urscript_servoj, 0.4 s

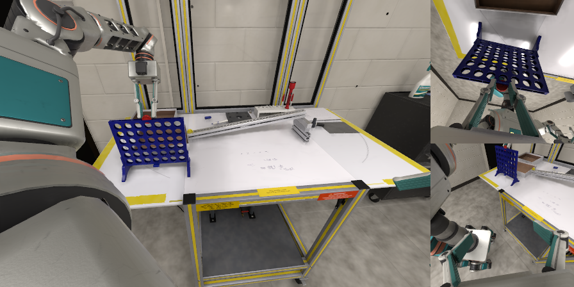R joints 65 37 -37 115 -105 107 -65, 435 -83 1157, -13 74 -66, 97 24 8, 144. L joints -33 132 -1 57 -89 152 -42, 403 606 1163, -41 -42 -81, 70 -71 1, 34. Torso joints 303. Camera 113 56 1410, 65 53 -55, 63 -78 0
servoj([1.1414, 0.6521, -0.6411, 2.0008, -1.8302, 1.8733, -1.1382]) # right
rq_move(0) # right
servoj([-0.5720, 2.3094, -0.0112, 0.9925, -1.5469, 2.6549, -0.7279]) # left
rq_move(194) # left
set_torso([0.303])

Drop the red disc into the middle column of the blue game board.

servoj([1.1408, 0.6531, -0.6402, 2.0013, -1.8294, 1.8734, -1.1388]) # right
servoj([-0.5564, 2.3319, -0.0369, 0.9824, -1.5564, 2.6877, -0.7668]) # left
rq_move(175) # left
